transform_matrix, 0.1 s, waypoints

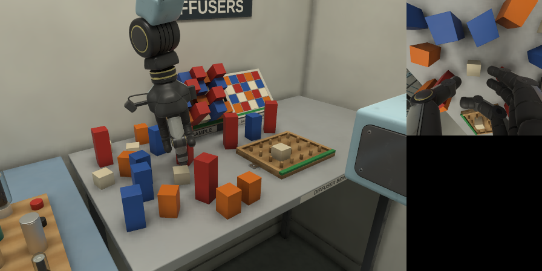R 625 190 955, -6 -13 -99, 92 -38 0, 56, tips 0 -41 176, 30 36 178, 0 38 178, -30 -17 149. Base. Camera 22 512 1286, 77 -50 -40, -55 -83 -2
matrix: 0.380 0.923 -0.058 0.625 0.914 -0.384 -0.133 0.190 -0.145 -0.003 -0.989 0.955; gripper: 0.056; thumb: 0.000 -0.041 0.176; index: 0.030 0.036 0.178; middle: 0.000 0.038 0.178; ring: -0.030 -0.017 0.149
base: 0.000 0.000 0.000

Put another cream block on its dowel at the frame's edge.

matrix: 0.364 0.930 -0.052 0.626 0.921 -0.368 -0.127 0.191 -0.138 -0.002 -0.990 0.914; thumb: 0.000 -0.042 0.176; ring: -0.030 -0.018 0.149
base: 0.000 0.000 0.001
